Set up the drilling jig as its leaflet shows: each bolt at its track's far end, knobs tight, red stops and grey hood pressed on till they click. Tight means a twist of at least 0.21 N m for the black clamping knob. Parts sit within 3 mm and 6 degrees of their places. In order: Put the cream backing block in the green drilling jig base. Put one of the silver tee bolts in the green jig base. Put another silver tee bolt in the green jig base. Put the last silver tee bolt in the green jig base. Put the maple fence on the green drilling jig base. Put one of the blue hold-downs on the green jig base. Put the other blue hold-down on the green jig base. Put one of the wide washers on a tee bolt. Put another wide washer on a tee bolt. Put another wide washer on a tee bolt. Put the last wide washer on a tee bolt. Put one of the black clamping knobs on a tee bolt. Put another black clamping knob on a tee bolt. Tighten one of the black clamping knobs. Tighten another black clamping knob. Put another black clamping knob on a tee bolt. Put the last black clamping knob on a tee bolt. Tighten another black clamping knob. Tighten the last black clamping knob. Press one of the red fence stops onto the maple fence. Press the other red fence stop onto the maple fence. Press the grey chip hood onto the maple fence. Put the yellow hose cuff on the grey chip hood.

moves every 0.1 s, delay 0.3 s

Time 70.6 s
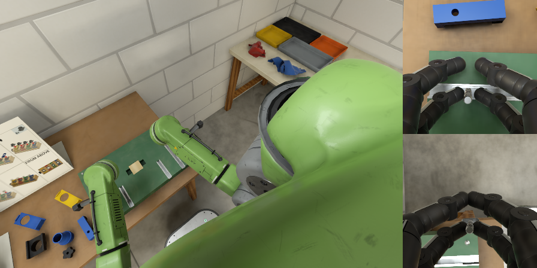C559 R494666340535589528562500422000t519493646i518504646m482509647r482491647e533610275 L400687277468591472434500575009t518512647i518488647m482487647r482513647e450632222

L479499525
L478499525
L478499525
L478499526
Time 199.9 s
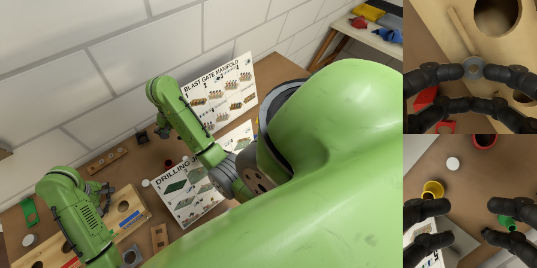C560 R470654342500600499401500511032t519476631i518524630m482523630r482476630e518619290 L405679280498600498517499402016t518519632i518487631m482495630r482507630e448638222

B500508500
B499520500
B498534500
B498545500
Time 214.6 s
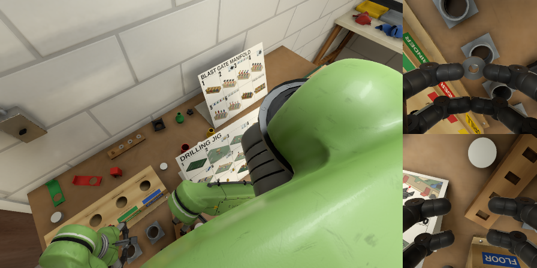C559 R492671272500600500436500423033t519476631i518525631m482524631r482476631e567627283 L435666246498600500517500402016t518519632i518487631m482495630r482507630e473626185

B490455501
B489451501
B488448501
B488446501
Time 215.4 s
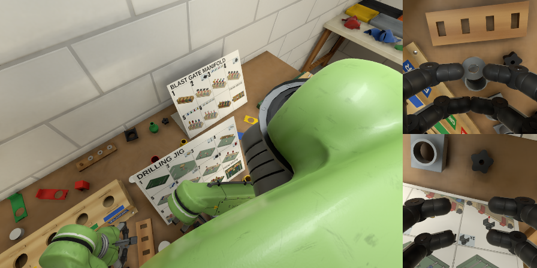C559 R492671272500600500436500423033t519476631i518525631m482524631r482476631e567627284 L434666246498600500517500402016t518519632i518487631m482495630r482507630e474626186

B485437501
B485435501
B485433501
B485432501
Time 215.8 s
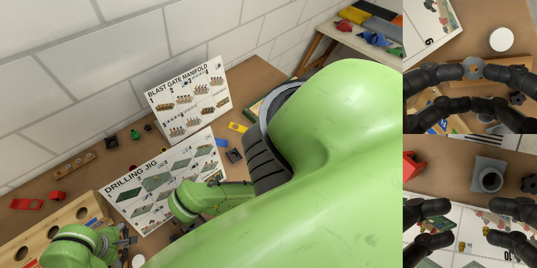C559 R492671272500600500436500423033t519476631i518525631m482524631r482476631e565627283 L434666246498600500517500402016t518519632i518487631m482495630r482507630e471626184

B484431501
B484431501
B484430501
B484430501
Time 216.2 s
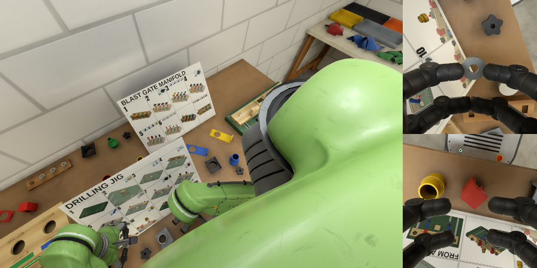C559 R492671272500600500436500423033t519476631i518525631m482524631r482476631e565627283 L434666247498600500517500402016t518519632i518487631m482495630r482507630e471626184

B484430501
B484429501
B484430501
B484430501
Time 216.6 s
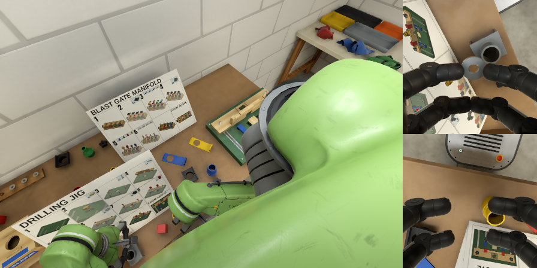C559 R492671272500600500436500423033t519476631i518525631m482524631r482476631e564627282 L434666246498600500517500402016t518519632i518487631m482495630r482507630e471626184

B484431501
B485432501
B485433501
B485434501
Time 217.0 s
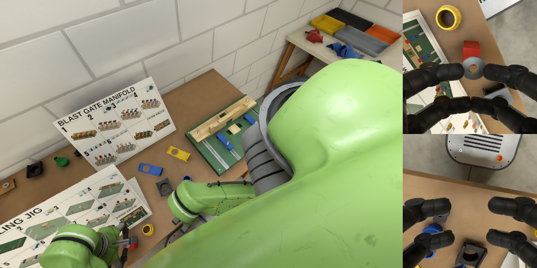C559 R492671272500600500436500423033t519476631i518525631m482524631r482476631e568627284 L434666246498600500517500402016t518519632i518487631m482495630r482507630e474626186

B485436501
B486437501
B486439501
B486441501
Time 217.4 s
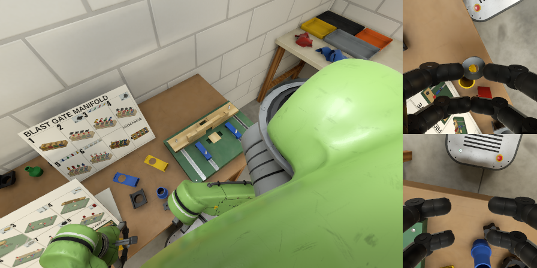C559 R492671272500600500436500423033t519476631i518525631m482524631r482476631e564627282 L434666246498600500517500402016t518519632i518487631m482495630r482507630e471626184

B487443500
B488445500
B488448501
B488451501
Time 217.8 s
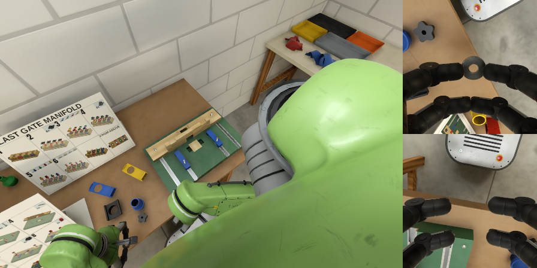C560 R491671272500600500436500423033t519476631i518525631m482524631r482476631e564627282 L434666246497600500517500402016t518519632i518487631m482495630r482507630e470626184

B489453501
B490456501
B491459501
B492462500
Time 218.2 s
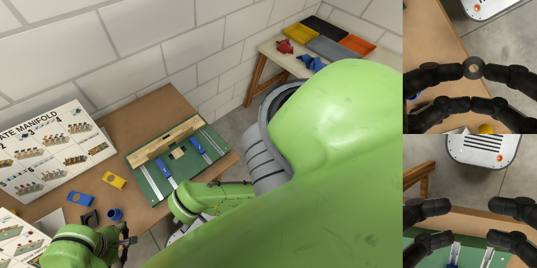C560 R492671272500600500436500423033t519476631i518525631m482524631r482476631e566627283 L434666246497600500517500402016t518519632i518487631m482495630r482507630e473626185

B492466500
B493469500
B494472501
B495476501
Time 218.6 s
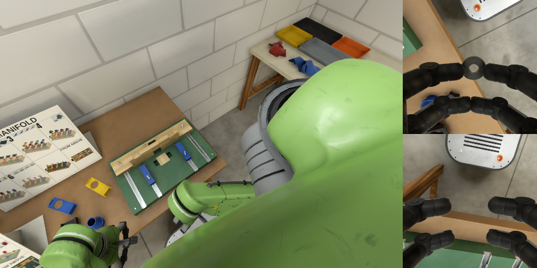C559 R491671272500600500436500423033t519476631i518525631m482524631r482476631e564627282 L434666246497600500517500402016t518519632i518487631m482495630r482507630e470626184

B495480500
B496483500
B497486500
B498491500
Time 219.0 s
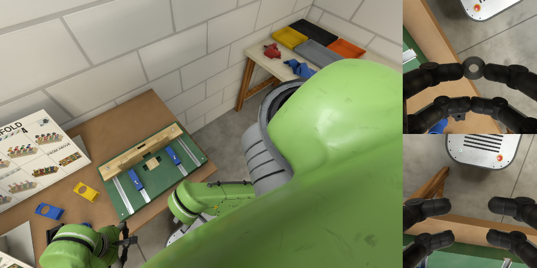C560 R491671272500600500436500423033t519476631i518525631m482524631r482476631e565627282 L434666246497600500517500402016t518519632i518487631m482495630r482507630e471626184

B498495500
hold
hold
hold
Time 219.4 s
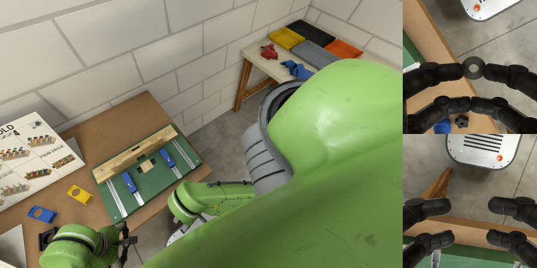C559 R491671272500600500436500423033t519476631i518525631m482524631r482476631e564627282 L434666246497600500517500402016t518519632i518487631m482495630r482507630e470626184

hold
hold
hold
L492501512
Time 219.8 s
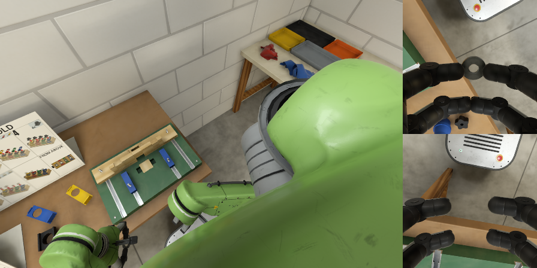C559 R492671272500600500436500423033t519476631i518525631m482524631r482476631e564627283 L434666247498600500517500402016t518519632i518487631m482495630r482507630e471626184

L483503525
L472506537
L465509545500501499500e474506549
L462509549e472501550
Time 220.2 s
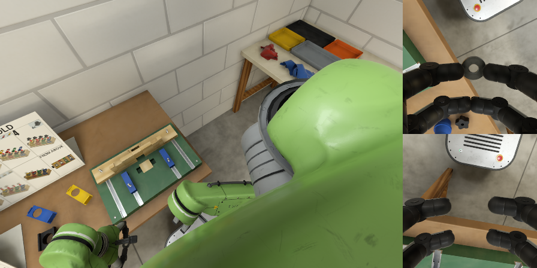C559 R492671272500600500436500423033t519476631i518525631m482524631r482476631e564627283 L433666248498600500517500401016t518519632i518487631m482495630r482507630e470626186

L462507549e470502549
L463507549501500500500e469505549
L463508550e467504549
L463508550502501500500
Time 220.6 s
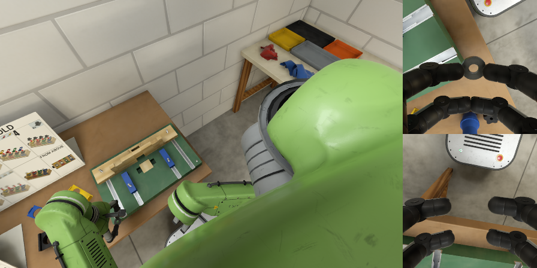C559 R492672272500600500436500423033t519476631i518525631m482524631r482476631e564627282 L420670266499600499516499401016t518519632i518487631m482495630r482507630e459629206

L462508551
L461507551
L462507549501501500500
L468507544
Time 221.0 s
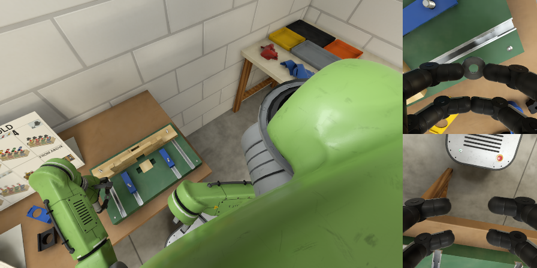C559 R492671272500600500436500423033t519476631i518525631m482524631r482476631e564627282 L404673286500600499516499401016t518519632i518487631m482495630r482507630e445629227

L475509537
L485511524
L493512512
L498508504
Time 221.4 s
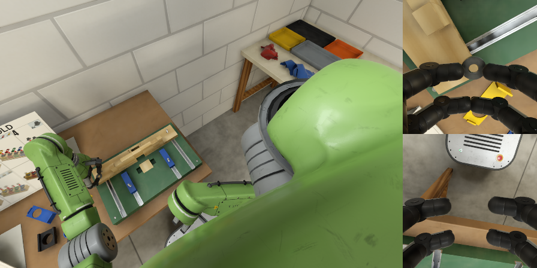C560 R492671271500600500436500423033t519476631i518525631m482524631r482476631e565627282 L388677307501600498515498401016t518519632i518487631m482495630r482507630e430626247

L499503500
hold
hold
hold
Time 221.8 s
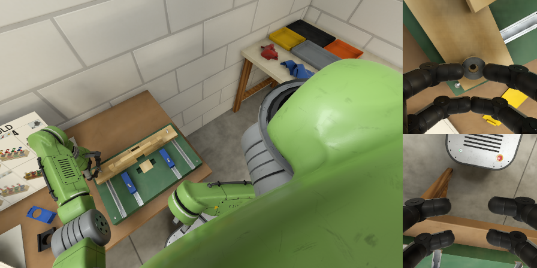C560 R492671271500600500436500423033t519476631i518525631m482524631r482476631e565627282 L384681314501600499515499401016t518519632i518487631m482495630r482507630e426624253

L500501500501500502500
L500502500500500503500
L501502500500500502500
L500502500
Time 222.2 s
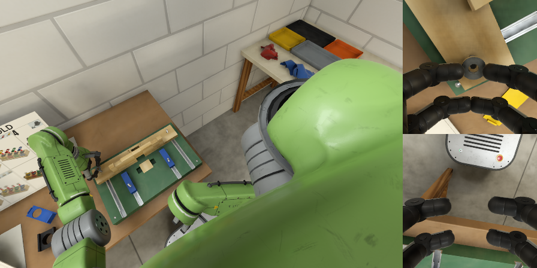C560 R492671271500600500436500423033t519476631i518525631m482524631r482476631e565627282 L383681314500600500515500401016t518519632i518487631m482495630r482507630e426625253

L500504499
L500505499
L500506499
L500507499
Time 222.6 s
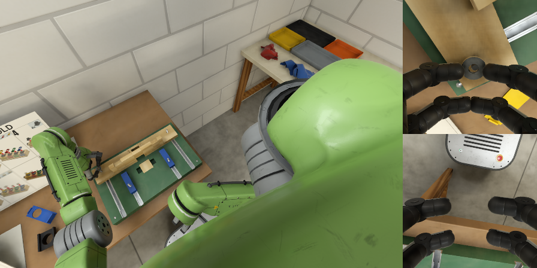C560 R492671271500600500436500423033t519476631i518525631m482524631r482476631e565627282 L383683314498600500515500401016t518519632i518487631m482495630r482507630e427625252

L500508499
L501507499
L501505499
hold
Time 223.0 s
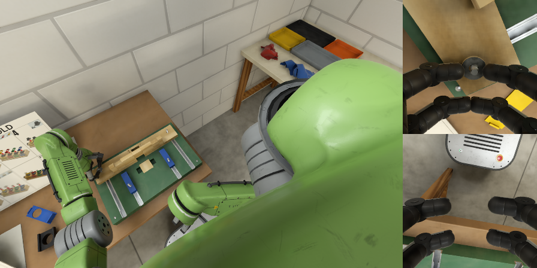C560 R492671271500600500436500423033t519476631i518525631m482524631r482476631e565627282 L383686314498600500515500401016t518519632i518487631m482495630r482507630e427626252

hold
hold
hold
hold
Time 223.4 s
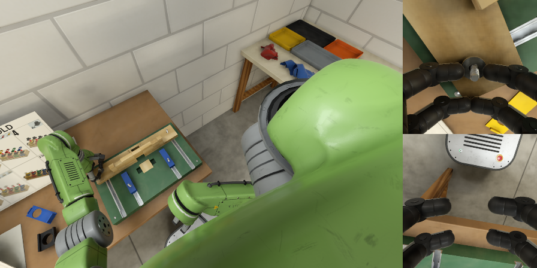C560 R492671271500600500436500423033t519476631i518525631m482524631r482476631e565627282 L383688314498600500515500401016t518519632i518487631m482495630r482507630e427626252

Lt500495497i500506497
L501499498
hold
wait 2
Lt500497499i500503499m500502499r500498499
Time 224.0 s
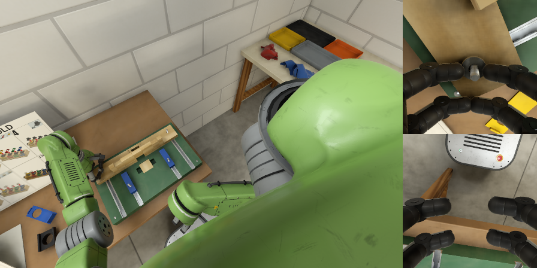C560 R492671271500600500436500423033t519476631i518525631m482524631r482476631e565627282 L383688314498600500515500401016t518519631i518487631m482495630r482507630e427627252

Lt500500501i500501500m500501500r500499500
Lt500501500i500499500m500499500r500501500
Lt500502500i500498500m500498500r500502500
Lt500503500i500497500m500497500r500503500
Lt500506499i500492499m500486500r500511500
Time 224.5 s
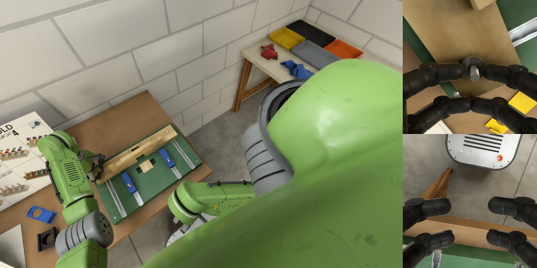C560 R492671271500600500436500423033t519476631i518525631m482524631r482476631e565627282 L383688314498600500515500401016t518519632i518487631m482495630r482508630e427627252

Lt500510500i500488499m500481500r500516500
Lt500506500
Lt500501500i500494500
Lt500498499i500498500
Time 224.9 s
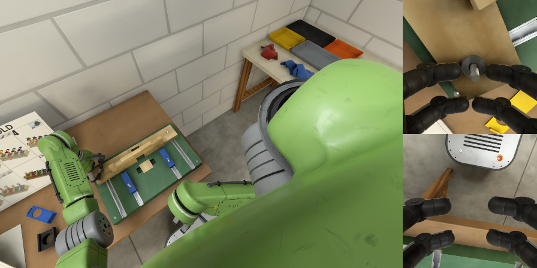C560 R492671271500600500436500423033t519476631i518525631m482524631r482476631e565627282 L383688314498600500515500401023t518522632i518483631m482490630r482512630e427627252

hold
hold
R505501493 L500493499r500501501
R512503481 L501484497
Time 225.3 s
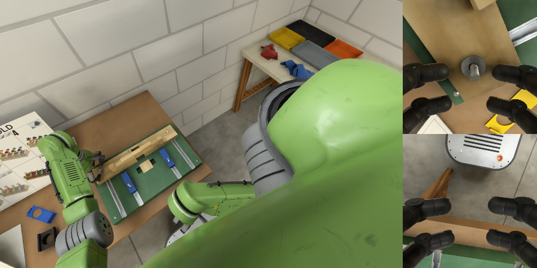C560 R492671271500600500436500423033t519476631i518525631m482524631r482476631e565627282 L383688314498600500515500401037t518527631i518474631m482474630r482525630e427627252

R516505475 L507479487500506500500t500497500i500502500m500501500r500499500
R515504478499500500500 L516481470500516500500t500495499i500505498m500505499r500495498
R510503485 L526485456499527500500t500499499i500501499m500501500r500498499
R505501492 L535486450499535500500t500498499i500504499m500504499r500496499
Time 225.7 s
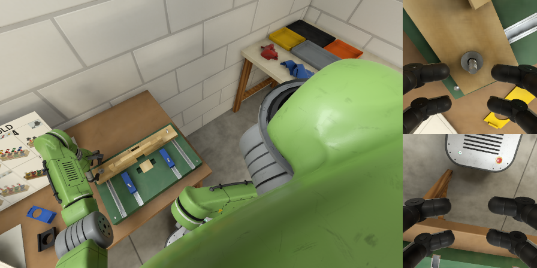C560 R495672267500600500436500423033t519476631i518525631m482524631r482476631e566627286 L384683313497600500514501401036t518526631i518474631m482474630r482526631e428626252

L540486450499540499500t500501501i500499501m500499501r500501501
L541487454499542499500
L540488457499543499500
L540488459498543499500
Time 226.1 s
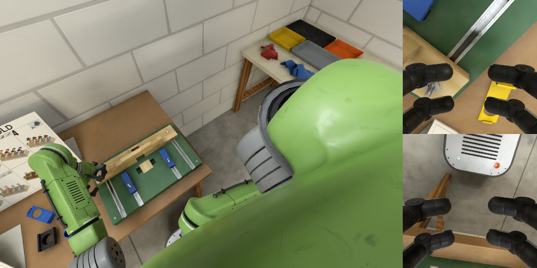C560 R498673262500600499436500423033t519476631i518525631m482524631r482476631e566627293 L397676293497600502465501406029t518523630i518478629m482477630r482522630e441630232

L541488459498543499500
L541488458498543500500
L541488457499543500500
L541487457499543499500
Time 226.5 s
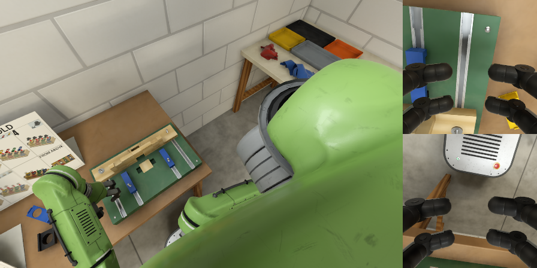C559 R498673262500600499436499423033t519476631i518525631m482524631r482476631e566627293 L413670276498600503417500444032t518524631i518476630m482476631r482524630e454627214

Re500499500 L541486458499542499500e517488451
L541485459499542499500
L538487464498538499500
L531491471498531499500
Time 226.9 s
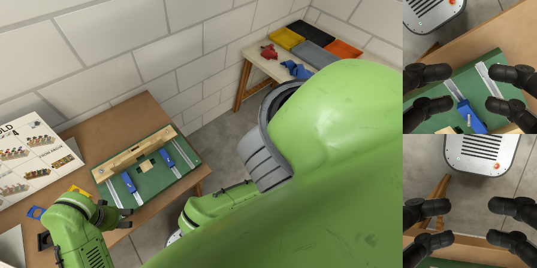C559 R498673262500600499436499423033t519476631i518525631m482524631r482476631e565627293 L428665262499600503400500495032t518524631i518476630m482476631r482524630e462621198

R499500500 L522495479499523499500
L514497486499515499500
L507499492499508499500
L503500496
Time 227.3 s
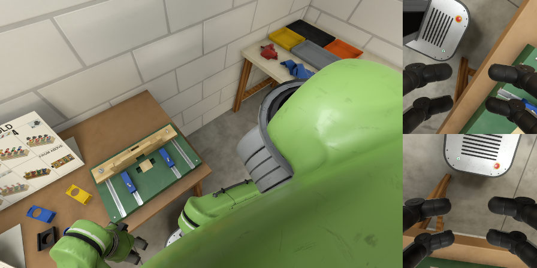C559 R498673262500600499436500423033t519476631i518525631m482524631r482476631e565627294 L442660249500600503410499543032t518524631i518476630m482476631r482524630e463619179

hold
hold
hold
hold
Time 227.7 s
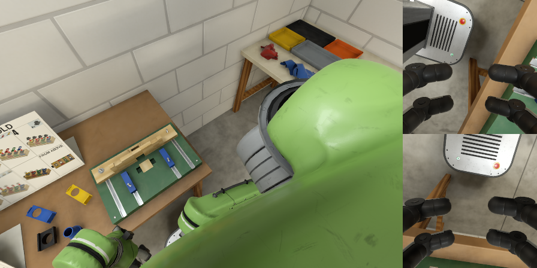C559 R498673262500600499436500423033t519476631i518525631m482524631r482476631e565627294 L445659246501600502415500553032t518524631i518476630m482476631r482524630e461618173

hold
L500501501
hold
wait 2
B500501500
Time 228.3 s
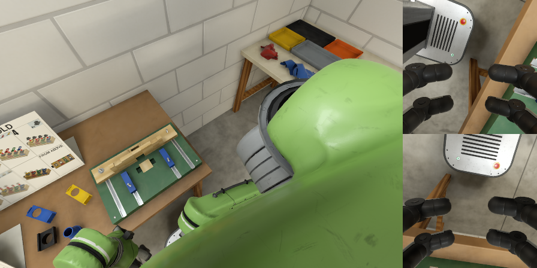C559 R498673262500600499436500423033t519476631i518525631m482524631r482476631e565627294 L445659246501600502415500552032t518524631i518476630m482476631r482524630e461619174

B501504500
L499500500 B502508500
B504513500
R497500499500500499500 B505518500
B506522499
B507526499
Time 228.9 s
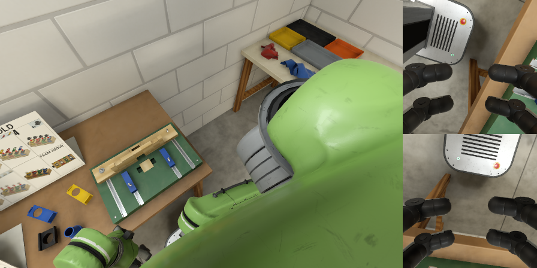C560 R498673262500600499436499423033t519476631i518525631m482524631r482476631e563627293 L445659246501600502415500552032t518524631i518476630m482476631r482524630e459619173

B509531500
B510535500
B511538499
B512542499
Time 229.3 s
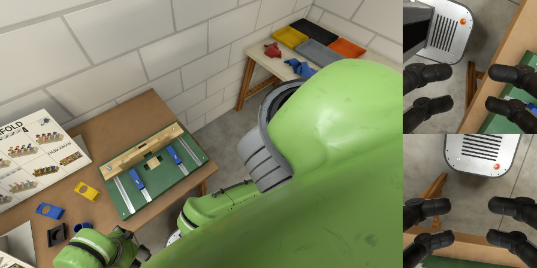C559 R498673262501600499436500423033t519476631i518525631m482524631r482476631e564627293 L445659246501600502415500552032t518524631i518476630m482476631r482524630e461619173

B513546499
B514549499
B514552499
B515555499
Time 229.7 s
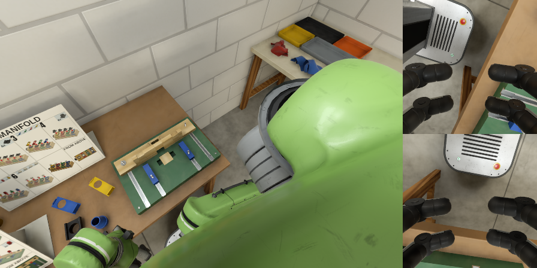C559 R498673262501600499436500423033t519476631i518525631m482524631r482476631e564627293 L445659246501600502415500552032t518524631i518476630m482476631r482524630e460619173

L499500500 B516558499
B517560499
B518562499
B518564499
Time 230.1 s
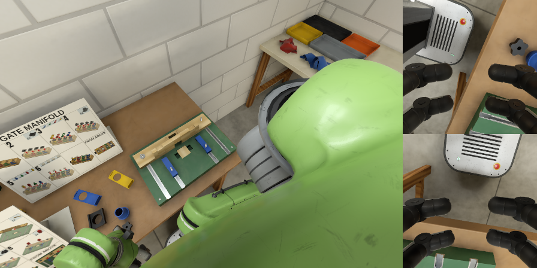C559 R498673262501600499436500423033t519476631i518525631m482524631r482476631e562627292 L445659246501600502415500552032t518524631i518476630m482476631r482524630e458619172

B519567499
B519568499
B519569499
B519569499
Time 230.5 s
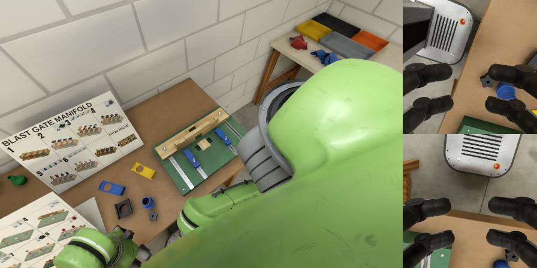C559 R498673262501600499436500423033t519476631i518525631m482524631r482476631e565627293 L445659246501600502415500552032t518524631i518476630m482476631r482524630e461619174

B520570499
B520570499
B520570499
B520570499
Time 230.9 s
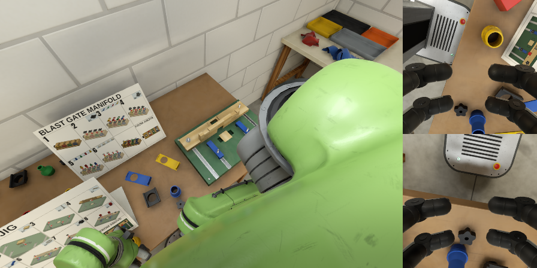C559 R498673262501600499436500423033t519476631i518525631m482524631r482476631e565627293 L445659246501600502415500552032t518524631i518476630m482476631r482524630e461619174

B519569499
B519569499
B519567499
B519565499
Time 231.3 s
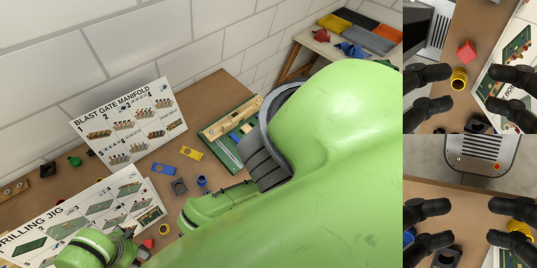C559 R498673262501600499436500423033t519476631i518525631m482524631r482476631e565627293 L445659246501600502415500552032t518524631i518476630m482476631r482524630e461619174

B518563499
B517562499
B516560499
B516557499
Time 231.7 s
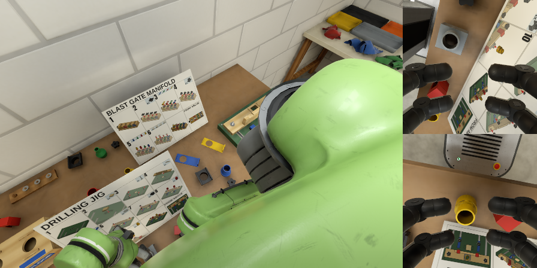C559 R498673262501600499436500423033t519476631i518525631m482524631r482476631e562627292 L445659246502600502415500552032t518524631i518476630m482476631r482524630e458619173

B515554499
B515551499
B513548499
B512544499
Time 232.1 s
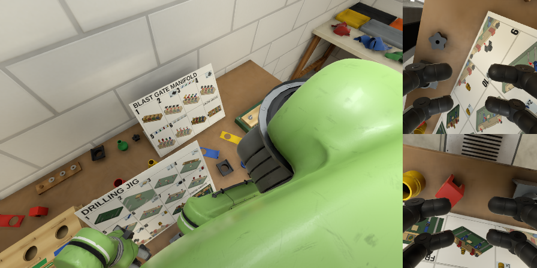C559 R498673262501600499436500423033t519476631i518525631m482524631r482476631e563627292 L445659246502600502415500552032t518524631i518476630m482476631r482524630e459619173

B511540500
B511537500
B510533499
B508529499
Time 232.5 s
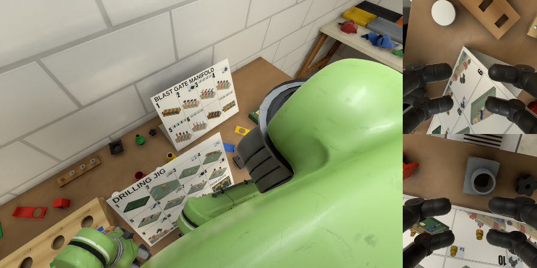C559 R498673262501600499436500423033t519476631i518525631m482524631r482476631e566627293 L445659246502600502415500552032t518524631i518476630m482476631r482524630e462619174

B506524500
B505520500
B505515500
B504511500
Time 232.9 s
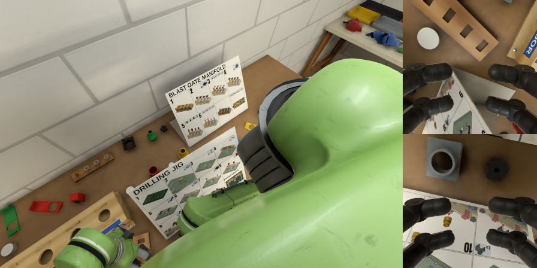C559 R498673262501600499436500423033t519476631i518525631m482524631r482476631e566627293 L445659246502600502415500552032t518524631i518476630m482476631r482524630e462619174

B502507500
hold
hold
hold
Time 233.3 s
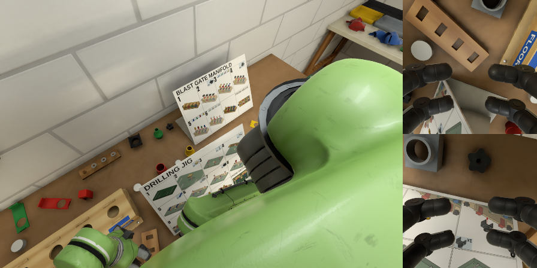C559 R498673262501600499436500423033t519476631i518525631m482524631r482476631e565627293 L445659246502600502415500552032t518524631i518476630m482476631r482524630e461619174

L495502512500501500500
L487506525500502500500
L479509538500504500500
L474510548500505500500
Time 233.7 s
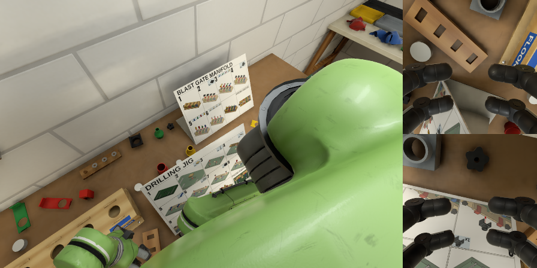C559 R498673262501600499436500423033t519476631i518525631m482524631r482476631e565627293 L445659246501600502415500553032t518524631i518476630m482476631r482524630e461619176

L471511553500505500500
L471511554501505500500
L471510553501506501500
L472509552501506501500e482504551
